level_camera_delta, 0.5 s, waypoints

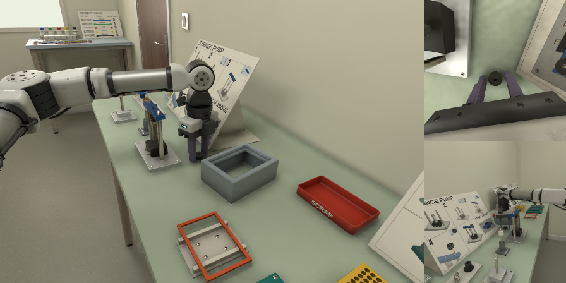R -26 382 628, 0 100 0, 62 0 78, 41. Base. Camera 397, 2 48 88, 100 -3 0

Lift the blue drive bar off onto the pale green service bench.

R460378505500515500500 B500500500
